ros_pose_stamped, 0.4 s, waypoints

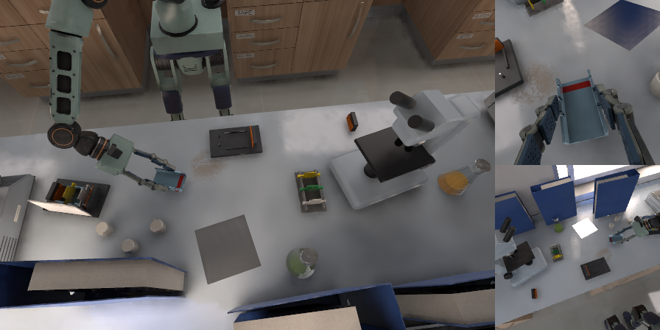R 632 -61 65, 23 72 -66, 95 -30 1, 57. Base. Camera 996 169 831, -44 4 -90, 11 99 -1
pose: {position: {x: 0.6319, y: -0.0609, z: 0.0650}, orientation: {x: -0.733, y: -0.540, z: -0.335, w: 0.243}}
gripper: {position: 0.0569}
base: {forward: 0.0000, left: 0.0000, turn_left: 0.000}

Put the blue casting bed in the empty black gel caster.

pose: {position: {x: 0.5610, y: 0.0635, z: 0.0911}, orientation: {x: -0.683, y: -0.602, z: -0.310, w: 0.273}}
gripper: {position: 0.0475}
base: {forward: 0.0001, left: -0.0002, turn_left: 0.000}
